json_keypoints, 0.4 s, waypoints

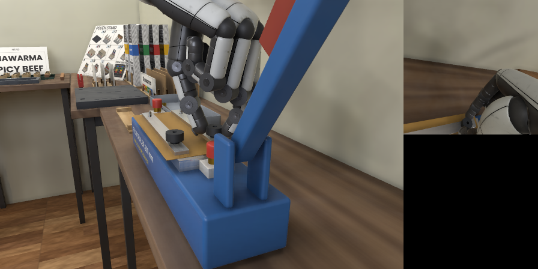R 571 -167 101, 1 1 -100, 76 -65 -1, 6, tips 22 48 176, 22 86 178, 9 64 89, -14 61 79, -31 59 72. Base. Camera 411 -507 205, 37 88 -31, 92 -39 0
{"arm": {"points": [570.4, -168.7, 220.7, 561.1, -158.5, 100.8, 581.0, -175.4, 100.7], "thumb": [21.7, 47.7, 176.2], "index": [22.0, 86.0, 178.2], "middle": [8.9, 64.3, 89.2], "ring": [-14.2, 61.2, 79.3], "little": [-31.1, 59.3, 72.2]}, "base": [0.0, 0.0, 0.000]}

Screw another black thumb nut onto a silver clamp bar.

{"arm": {"points": [571.6, -167.4, 220.5, 569.1, -157.4, 100.5, 574.1, -176.8, 100.5], "thumb": [23.4, 55.0, 174.2], "index": [24.0, 75.0, 175.2], "middle": [8.7, 64.3, 89.0], "ring": [-14.6, 61.0, 79.3], "little": [-30.2, 58.6, 72.8]}}
